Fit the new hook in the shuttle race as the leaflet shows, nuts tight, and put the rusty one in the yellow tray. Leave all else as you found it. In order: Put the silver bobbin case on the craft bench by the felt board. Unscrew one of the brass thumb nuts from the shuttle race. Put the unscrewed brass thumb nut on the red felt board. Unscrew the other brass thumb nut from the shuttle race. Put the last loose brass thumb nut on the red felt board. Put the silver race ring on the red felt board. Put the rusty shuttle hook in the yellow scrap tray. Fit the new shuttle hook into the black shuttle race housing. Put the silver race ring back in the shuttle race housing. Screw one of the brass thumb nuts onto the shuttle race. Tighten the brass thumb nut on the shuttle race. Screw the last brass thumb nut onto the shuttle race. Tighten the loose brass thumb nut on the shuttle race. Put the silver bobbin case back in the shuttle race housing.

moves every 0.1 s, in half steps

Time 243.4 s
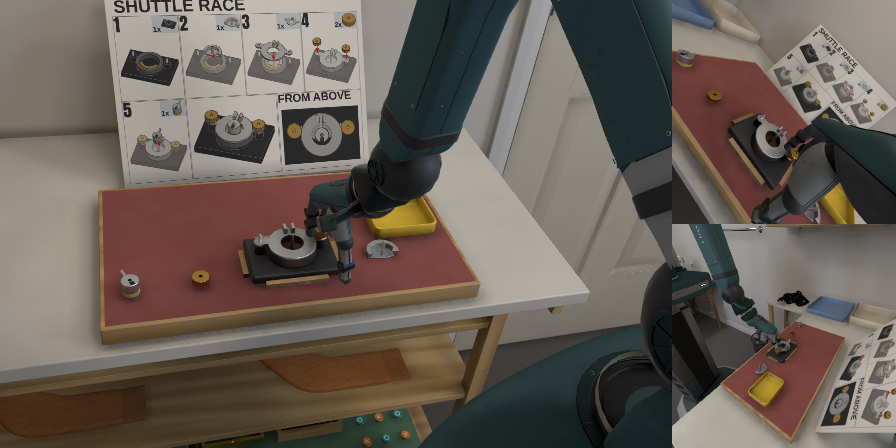C538 R508648430500600500454500589059t515497624i516598625m506544574e537512382

R512500495i498494500
R514500496
R513500498i497495500
R516500501500504500500
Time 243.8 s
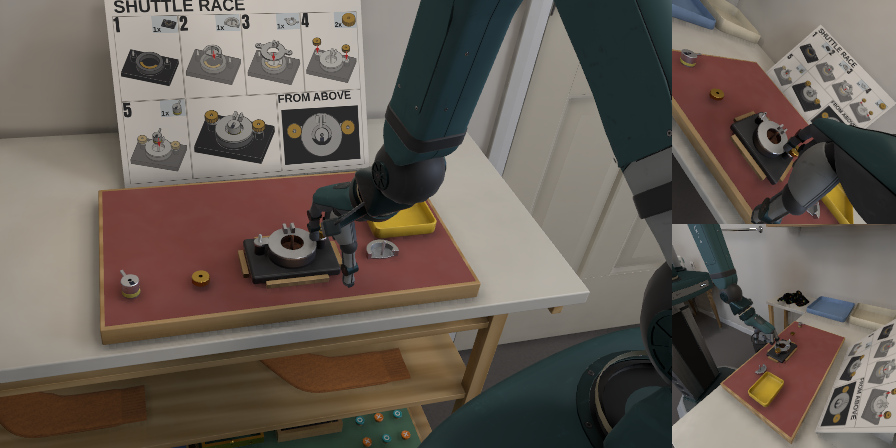C538 R509648428500600500454500589057t515497624i516594626m506544574e538511382

R516500503
R517500505
R515500506500504500500i497502499
R514500508i497504499
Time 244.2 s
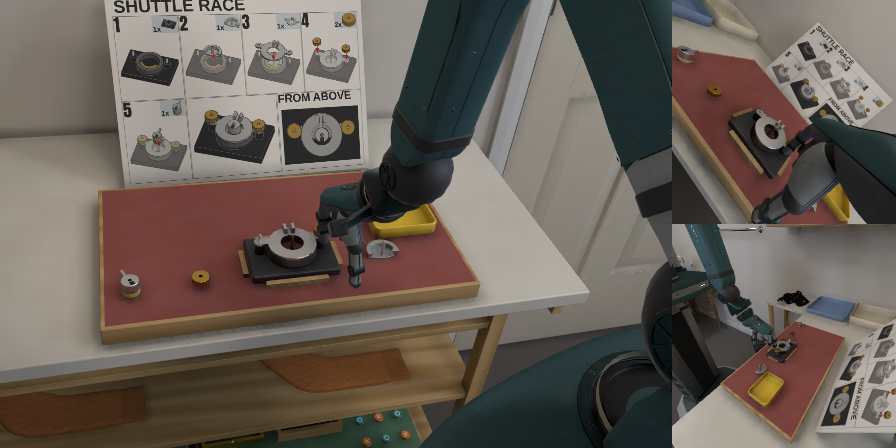C538 R512648428500600500455500590055t515497624i514589626m506544574e539511382

R510500507500504500500i498506499
R510500509500504500500i499507499
R507500510i500508499
R507500512500504500500i500510499
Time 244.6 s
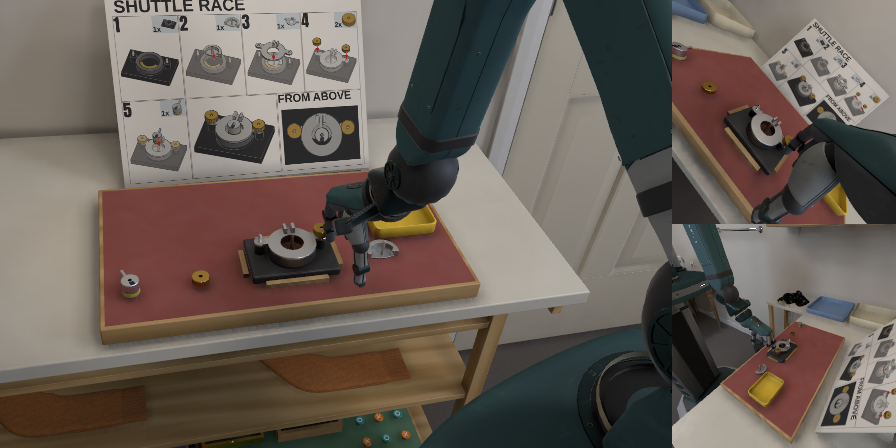C538 R514648429500600500457500590055t515497624i514590626m506544574e540511383

R504500514i500511498
R504500516i500512498
R499500516i500513497
R497500516i501513497
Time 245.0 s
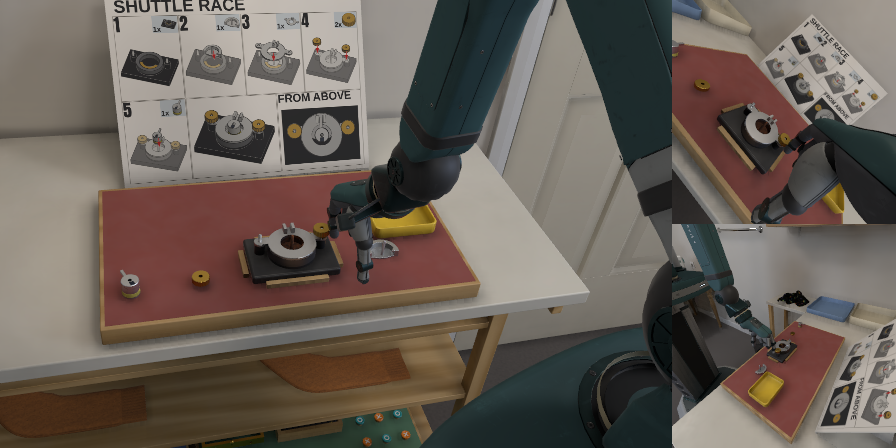C538 R515648431500600500459500591057t515497624i513593626m506544574e541511383

R494500513
R495500511500500500500i503509498
R493500508
R493500508i503501500
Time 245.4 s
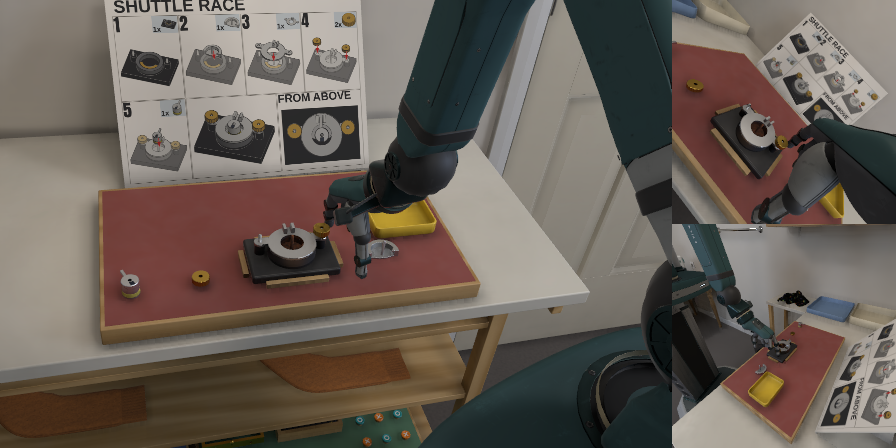C538 R514648434500600500459500591062t515497624i515604623m506544574e540512384

R493500508i502497501
R494500507i501495502
R493500504i499493502
R491500504i499494501
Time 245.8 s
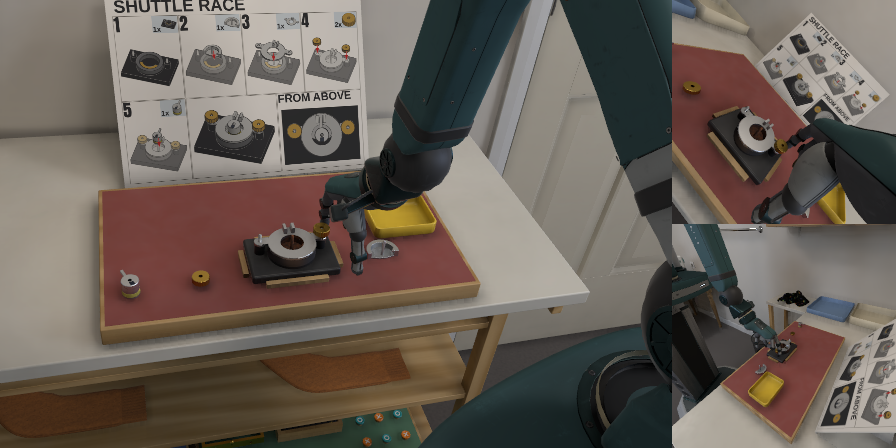C538 R513648435500600500459500591060t515497624i516601625m506544574e540512384

R491500504500498500500i499494501
R489498501
R489498501500498500500i500497501
R490500499500498500500
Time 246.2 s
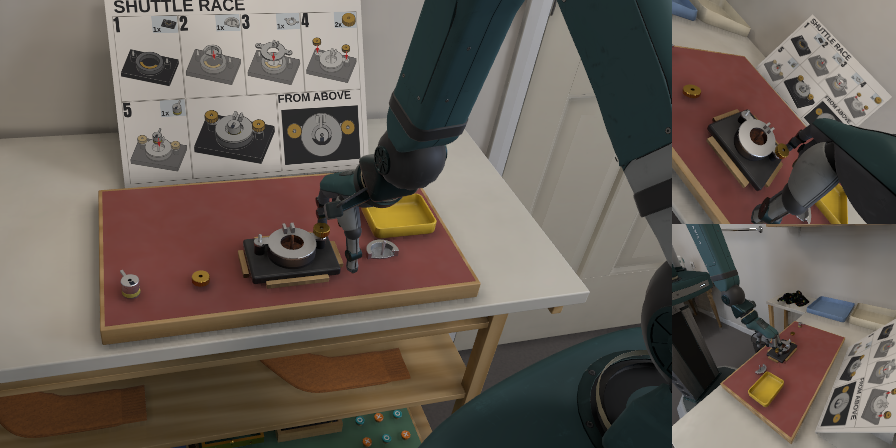C538 R511648436500600500458500591058t515497624i514597625m506544574e539512384

R490500497i501497500
R489500495500498500500i501497500
R490500493500496500500
R492500493i501497501
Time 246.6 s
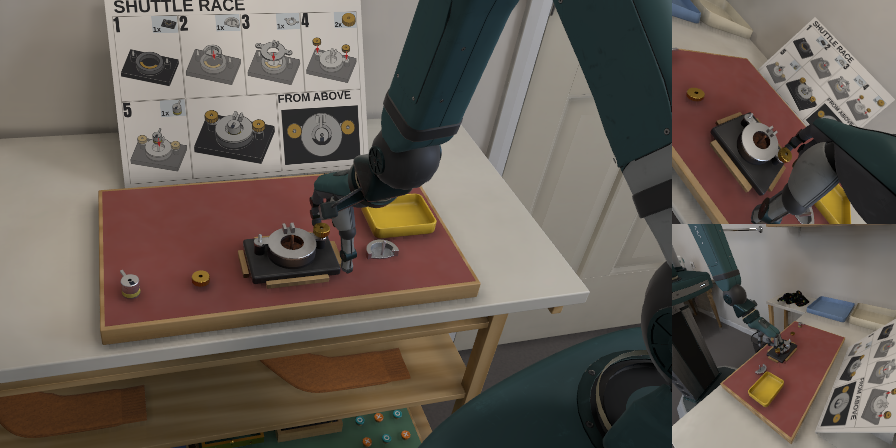C538 R509648435500600500457500590058t515497624i515596625m506544574e538513384

R495500494
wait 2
Ri501496501
hold
R499500496
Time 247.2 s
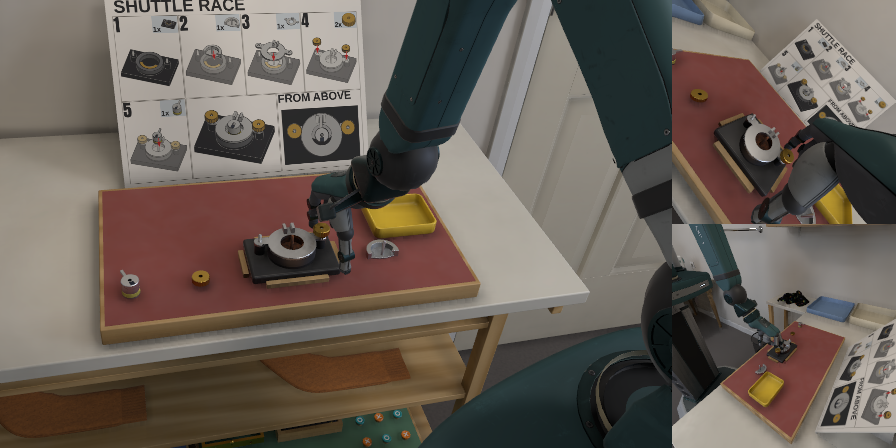C538 R508648435500600500456500590058t515497624i515597625m506544574e538513383

R496500493500498500500
R496500491
R498500491i500495501
R499498489500498500500
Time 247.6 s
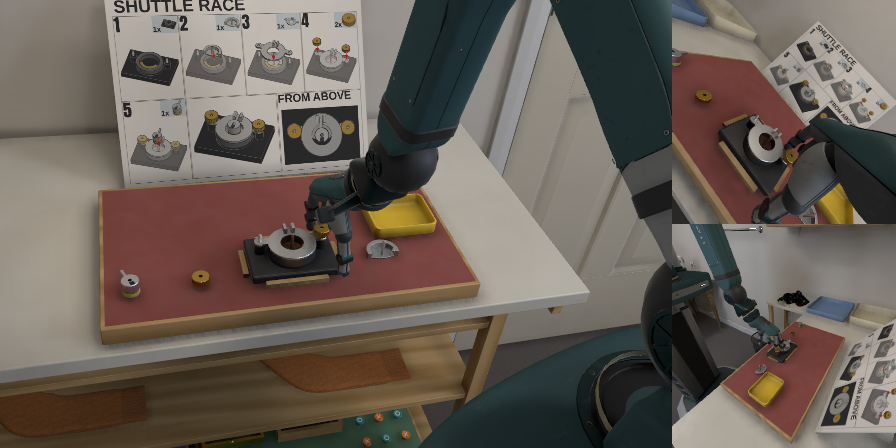C538 R508648433500600500455500589059t515497624i516597625m506544574e538512383

R499498489
R501500488
R505500489
R505500491
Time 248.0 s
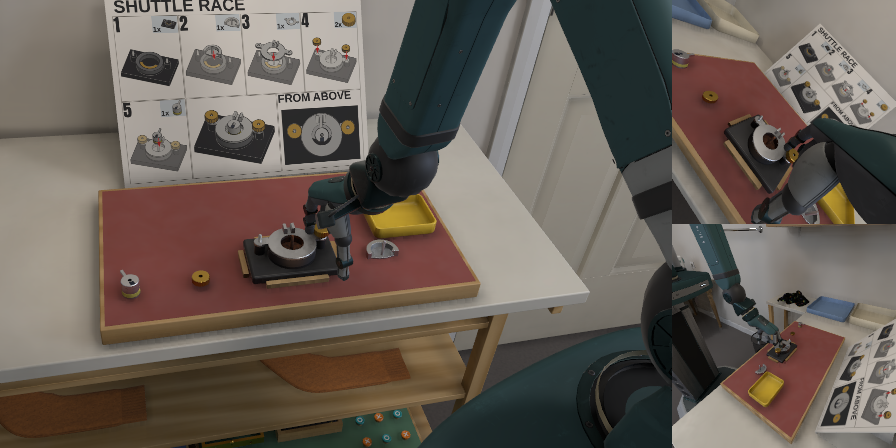C538 R508648431500600500454500589058t515497624i516596626m506544574e537512382

R507500492i499495500
R507500492
R508500494i498496500
R510500495
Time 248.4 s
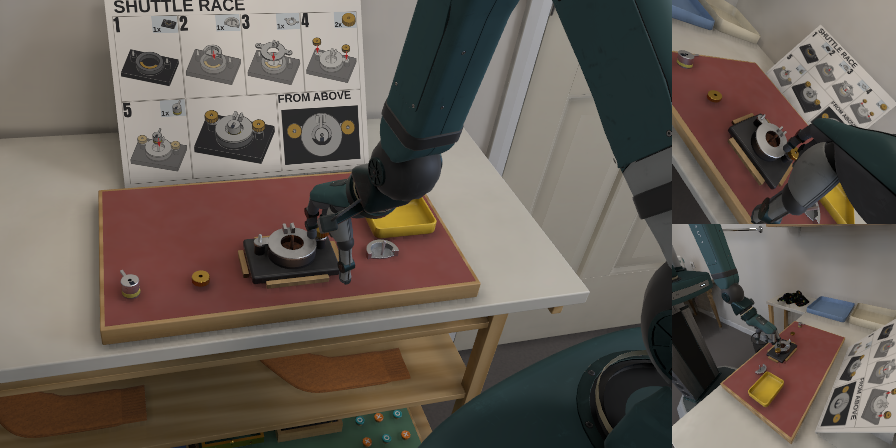C538 R508648430500600500454500589057t515497624i516594626m506544574e537511382

R511500497500502500500
R513500498i498501500
R515500500500504500500i497501500
R514498502i497502499
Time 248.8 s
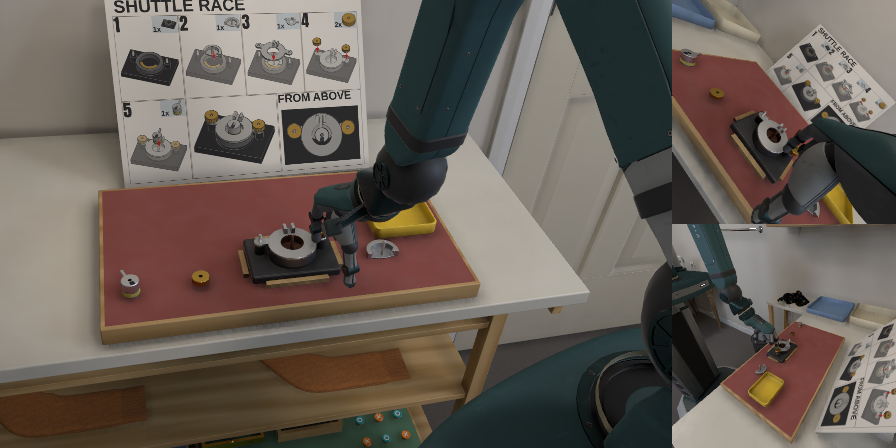C538 R510648428500600500454500589056t515497624i517592626m506544574e538511382

R513498504i497503499
R515500506500504500500i497504499
R514500508i497506499
R512500510500504500500i497507498
